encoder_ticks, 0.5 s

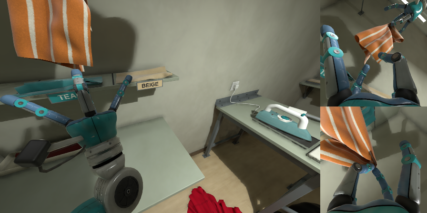R joints 100 29 -51 105 57 -86 64, 467 62 1479, 72 42 -56, 48 28 83, 0, tips 0 -7 121, 76 0 122, 0 4 119, -76 0 122. L joints 6 -6 -45 83 -141 -73 -70, 404 59 1219, 64 19 75, -71 -21 67, 32, tips 0 23 123, 95 0 110, 0 -23 123, -95 0 109. Torso joints 673. Base. Head -18 32. Camera 161 -28 1290, 81 -26 -53, -31 -95 0
3184,2383,1470,3242,2702,1066,2774,0,0,-7,121,76,0,122,0,4,119,-76,0,122,2116,1983,1532,2987,444,1222,1247,32,0,23,123,95,0,110,0,-23,123,-95,0,109,673,0,0,2048,1843,2412

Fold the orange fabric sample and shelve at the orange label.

3184,2383,1470,3242,2702,1066,2774,0,0,16,102,76,0,121,0,-24,93,-76,0,122,2116,1983,1531,2987,444,1222,1247,32,0,23,124,97,0,109,0,-23,123,-97,0,108,673,0,0,2048,1843,2411
